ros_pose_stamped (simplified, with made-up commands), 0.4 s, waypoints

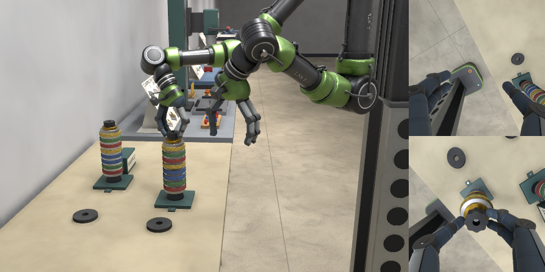R 577 45 242, -1 0 -100, 87 -50 -1, 35, tips 0 -29 145, 12 24 146, -12 24 146. L 381 357 332, 0 -1 -100, 84 -55 0, 90, tips 0 54 145, 12 -53 146, -12 -53 147. Base. Camera 355 1358 631, 9 -95 -29, -100 -9 -1
right_pose: {position: {x: 0.5773, y: 0.0450, z: 0.2419}, orientation: {x: -0.866, y: -0.500, z: 0.001, w: 0.003}}
right_gripper: {position: 0.0351}
right_thumb: {thumb_x: 0.0000, thumb_y: -0.0285, thumb_z: 0.1452}
right_index: {index_x: 0.0115, index_y: 0.0235, index_z: 0.1465}
right_middle: {middle_x: -0.0115, middle_y: 0.0238, middle_z: 0.1464}
left_pose: {position: {x: 0.3813, y: 0.3566, z: 0.3316}, orientation: {x: 0.879, y: 0.476, z: -0.002, w: 0.003}}
left_gripper: {position: 0.0899}
left_thumb: {thumb_x: 0.0000, thumb_y: 0.0541, thumb_z: 0.1453}
left_index: {index_x: 0.0115, index_y: -0.0529, index_z: 0.1464}
left_middle: {middle_x: -0.0115, middle_y: -0.0529, middle_z: 0.1466}
base: {forward: 0.0000, left: 0.0000, turn_left: 0.000}

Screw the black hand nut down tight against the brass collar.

right_pose: {position: {x: 0.5767, y: 0.0449, z: 0.2415}, orientation: {x: -0.988, y: -0.156, z: 0.002, w: 0.001}}
right_gripper: {position: 0.0172}
right_thumb: {thumb_x: 0.0000, thumb_y: -0.0153, thumb_z: 0.1421}
right_index: {index_x: 0.0115, index_y: 0.0153, index_z: 0.1439}
right_middle: {middle_x: -0.0115, middle_y: 0.0177, middle_z: 0.1443}
left_pose: {position: {x: 0.3802, y: 0.3564, z: 0.3322}, orientation: {x: 0.881, y: 0.473, z: 0.001, w: 0.000}}
left_gripper: {position: 0.0893}
left_thumb: {thumb_x: 0.0000, thumb_y: 0.0538, thumb_z: 0.1453}
left_index: {index_x: 0.0115, index_y: -0.0525, index_z: 0.1465}
left_middle: {middle_x: -0.0115, middle_y: -0.0525, middle_z: 0.1466}
base: {forward: -0.0004, left: 0.0000, turn_left: 0.000}
